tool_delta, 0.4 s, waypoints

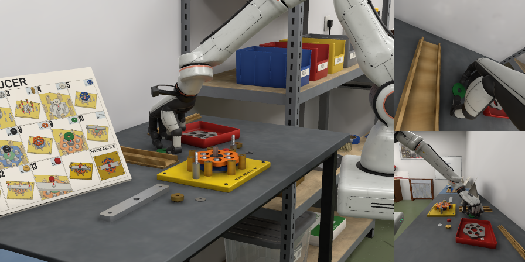R -90 503 1796, 0 100 0, -51 0 86, 25, tips 23 33 155, 24 97 156, 9 62 98, -14 58 87, -30 57 79. Base. Camera 501, 0 24 97, 100 0 0

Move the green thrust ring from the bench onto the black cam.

R500499491500500500485t501508497i501492498m500501495r499501495l500502496 B500500500
